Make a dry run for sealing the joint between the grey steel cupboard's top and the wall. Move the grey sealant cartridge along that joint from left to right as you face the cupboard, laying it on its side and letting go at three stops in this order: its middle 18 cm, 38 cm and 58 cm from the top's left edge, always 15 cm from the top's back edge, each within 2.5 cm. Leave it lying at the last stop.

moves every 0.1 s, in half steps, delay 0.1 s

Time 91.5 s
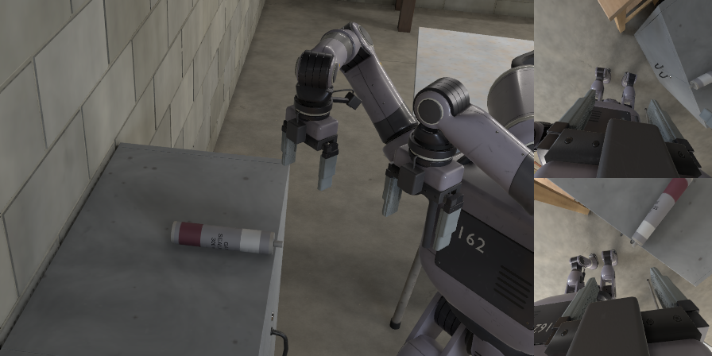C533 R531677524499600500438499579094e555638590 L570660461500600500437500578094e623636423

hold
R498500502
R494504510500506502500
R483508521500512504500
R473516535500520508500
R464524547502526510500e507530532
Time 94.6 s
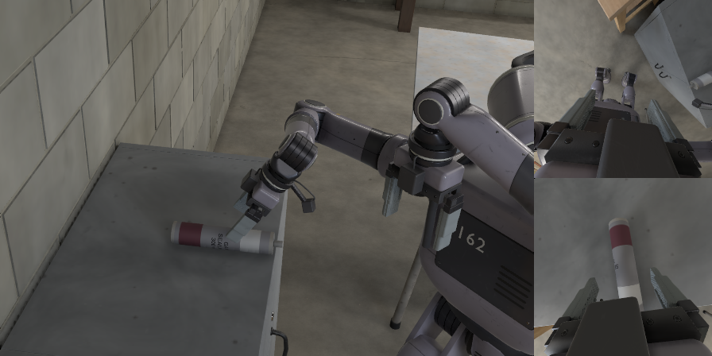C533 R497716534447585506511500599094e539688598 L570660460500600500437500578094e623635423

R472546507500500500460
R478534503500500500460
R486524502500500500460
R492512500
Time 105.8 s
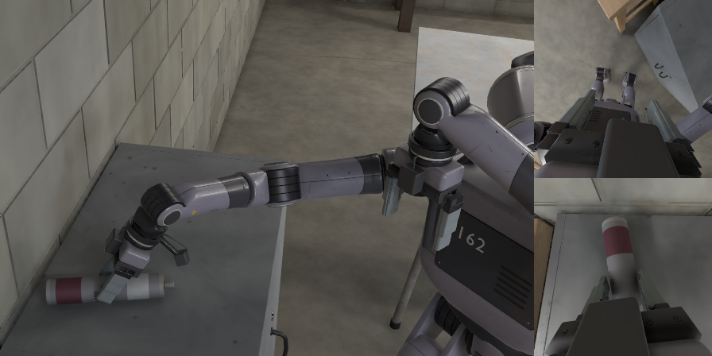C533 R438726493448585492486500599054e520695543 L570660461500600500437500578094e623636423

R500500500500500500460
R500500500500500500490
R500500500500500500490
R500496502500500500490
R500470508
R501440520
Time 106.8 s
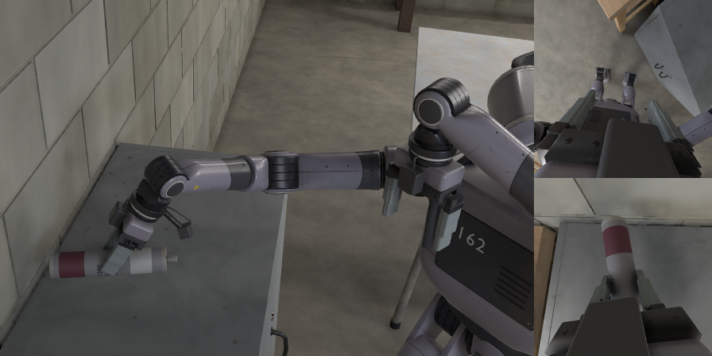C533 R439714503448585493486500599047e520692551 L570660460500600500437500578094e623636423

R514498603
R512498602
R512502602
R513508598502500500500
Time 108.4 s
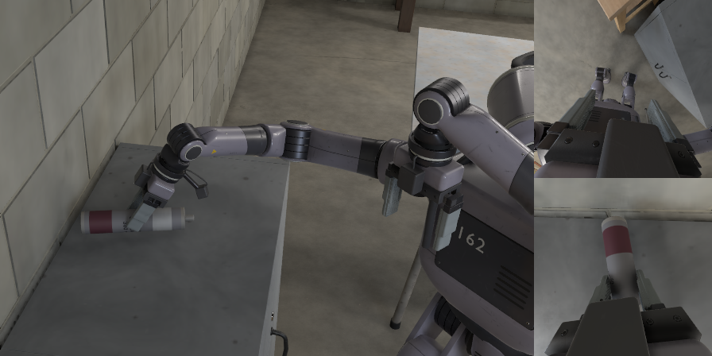C533 R443723543448585492486500599047e530694586 L570660461500600500437500578094e623636423

hold
R502500500
hold
R500504500500500500540
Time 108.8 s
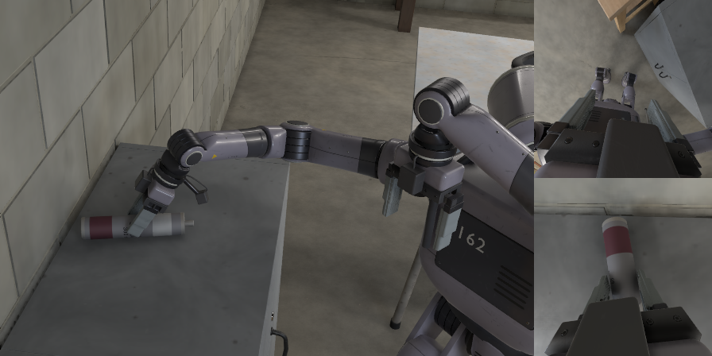C533 R444725543447585493486500599051e531695586 L570660461500600500437500578094e623635423

R500502500500500500540
R500500500500500500540
R500500502500500500540
R500500500500500500540
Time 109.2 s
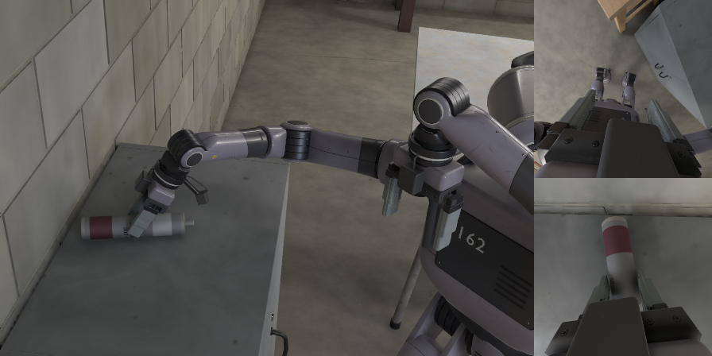C533 R443726543447585493486500599051e531695586 L570660461500600500437500578094e623636423

R500500500500500500526
hold
hold
hold
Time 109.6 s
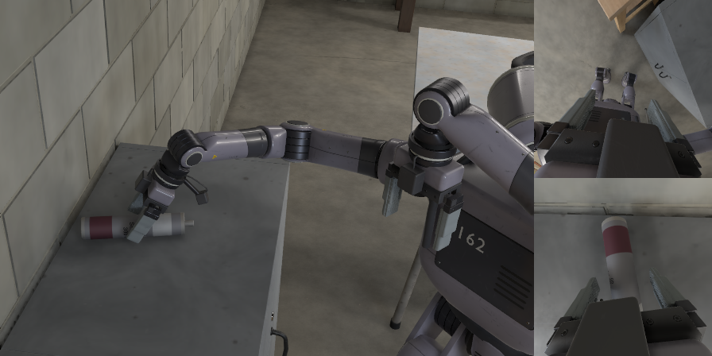C533 R443726543447585493486500599091e531695586 L570660460500600500437500578094e623636423

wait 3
R500500500500500500460
R500500500500500500460
R500500500500500500460
hold
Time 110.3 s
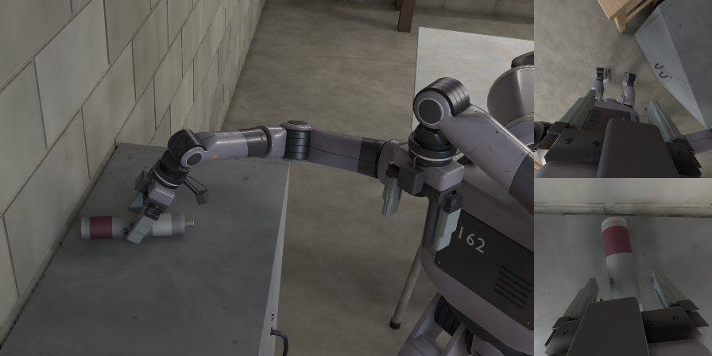C533 R443726543447585493486500599089e531695586 L570660461500600500437500578094e623636423

R500500500500500500460
R500500500500500500460
R500500500500500500460
R500500500500500500460
hold
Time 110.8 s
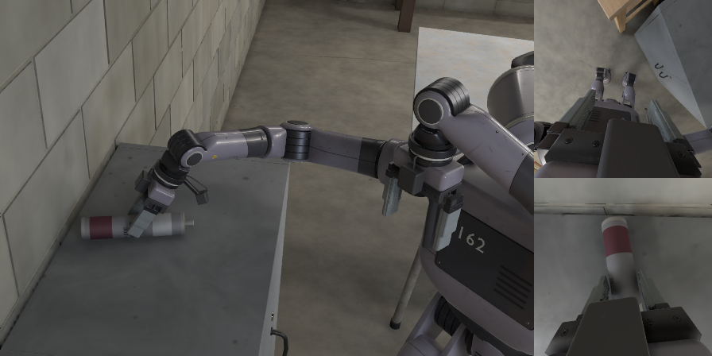C533 R443726543447585493486500599054e531695586 L570660461500600500437500578094e623636423

R500500500498500500490
R502484504500500500490
R502454512500500500490
R503434534500504500500
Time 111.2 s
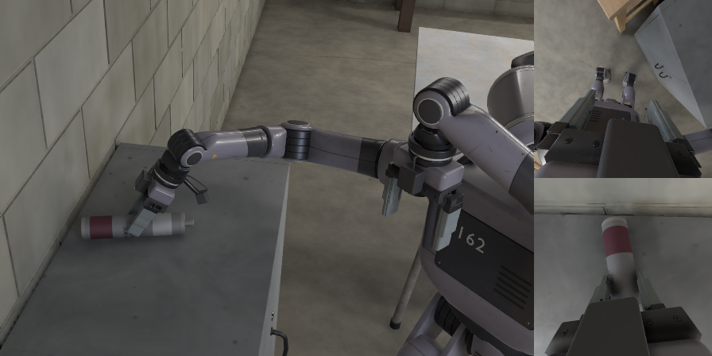C533 R444724544448585493486500599047e531694586 L570660461500600500437500578094e623636423

R510436564500508500500
R511458586500514500500
R513480598500516500500
R513496600500518500500
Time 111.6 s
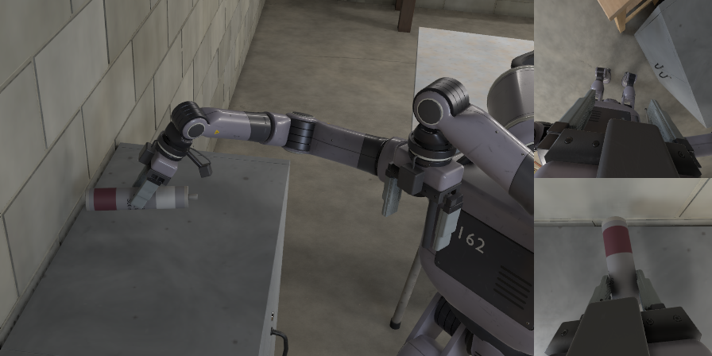C533 R445713558448585497493500600047e535689593 L570660461500600500437500578094e623636423

R512498602500518502500
R514500603500518500500
R514502603500518500500
R513514590500514500500
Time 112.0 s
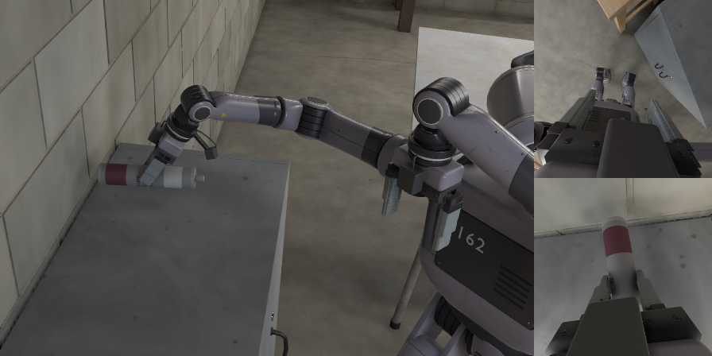C533 R447714577447585502505500600047e541686600 L570660461500600500437500578094e623636423

R510534570
R506534544500504500500
R505516520
R502500504
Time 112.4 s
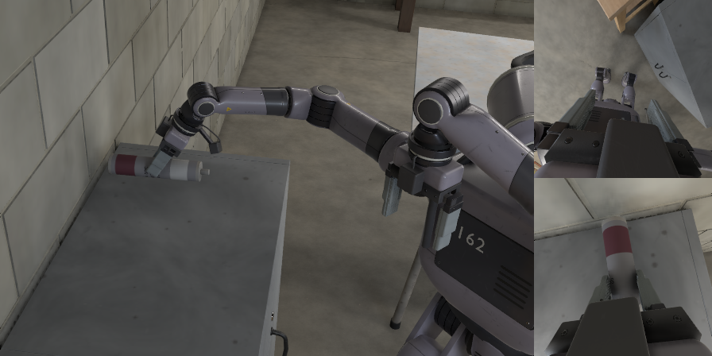C533 R449720593448585506512500599047e548681606 L570660461500600500437500578094e623636423

hold
hold
hold
R502496500
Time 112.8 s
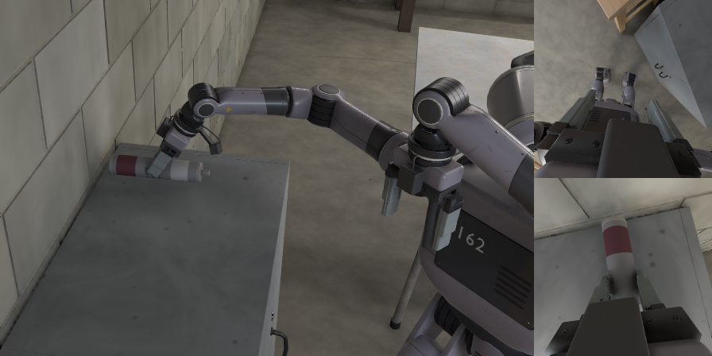C533 R450720593448585506512500599047e548681606 L570660461500600500437500578094e623636423

R502496498
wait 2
R500512500
R500530500502498502515
R500532502502498502504
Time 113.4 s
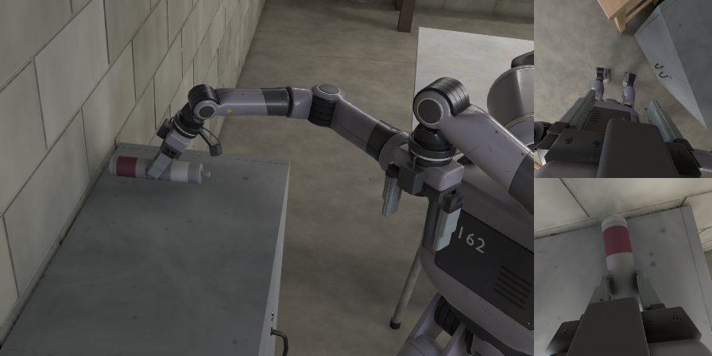C533 R449722593448585506512500599047e548681606 L570660461500600500437500578094e623636423

R502518500
R502506500
hold
hold
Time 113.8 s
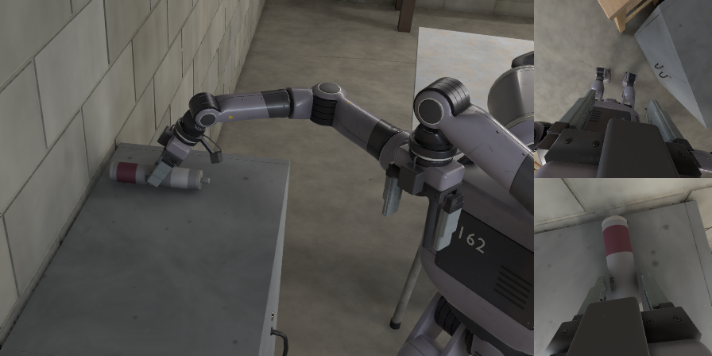C533 R450725593447584506511500599051e549681607 L570660461500600500437500578094e623636423

R500502500500500498540
R500500500500500500540
R500500498500500500540
R502500500500500500535
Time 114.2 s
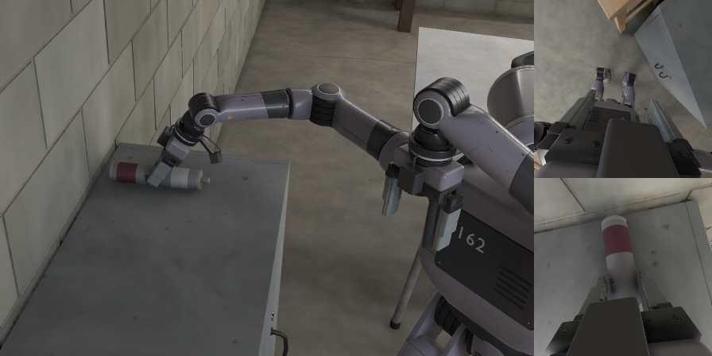C533 R449726593447585506511500599074e548681606 L570660461500600500437500578094e623636423

hold
R500500500
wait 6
R500502502
hold
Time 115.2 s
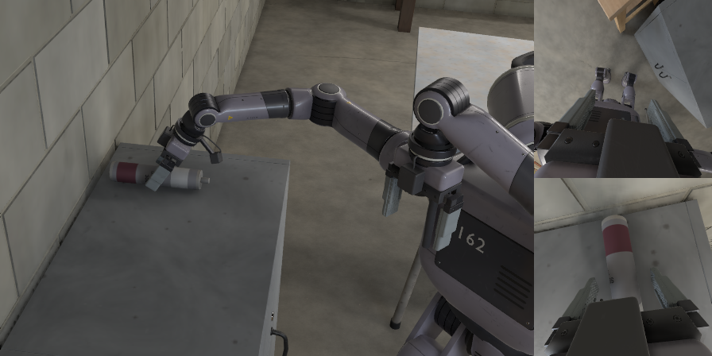C533 R450726593447585506511500599094e549681607 L570660461500600500437500578094e623636423

hold
hold
R502462500
R508422498
R520400499
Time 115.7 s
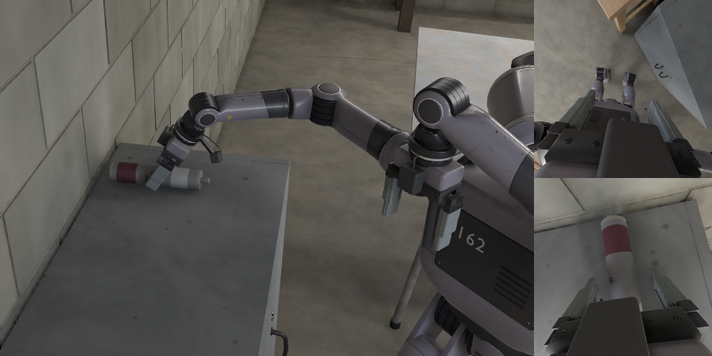C533 R450723593447585506511500599094e549681607 L570660461500600500437500578094e623636423

R530398497
R540408497
R544424496
R530456497
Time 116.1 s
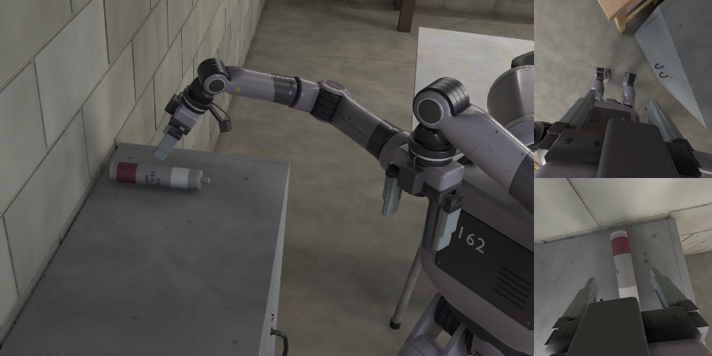C533 R456703593447585506511500599094e550679608 L570660461500600500437500578094e623636423

R512486498
hold
hold
hold
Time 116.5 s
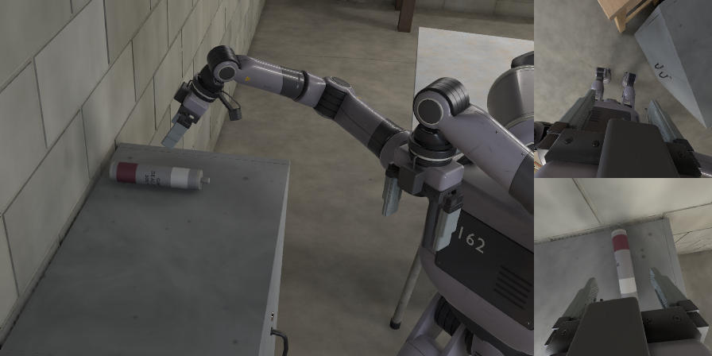C533 R460697592447585506511500599094e552678609 L570660461500600500437500578094e623636423

hold
hold
hold
hold
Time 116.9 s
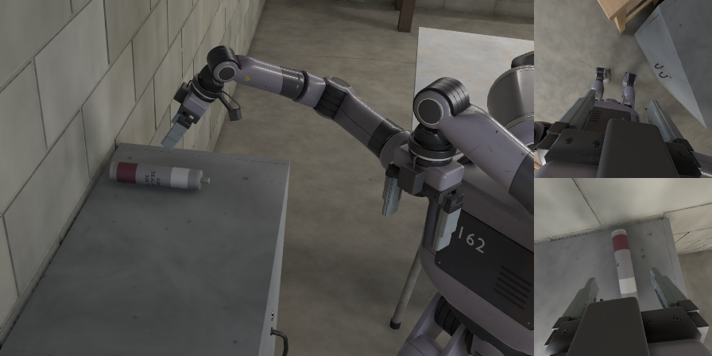C533 R460697592447585506511500599094e552678609 L570660461500600500437500578094e623636423

hold
hold
hold
hold
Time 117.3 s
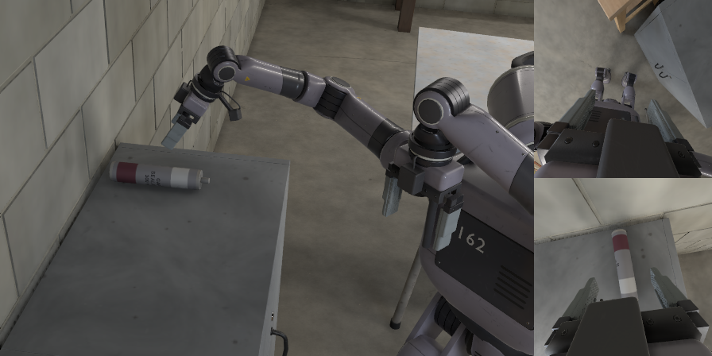C533 R460697592447585506511500599094e552678609 L570660461500600500437500578094e623636423

done
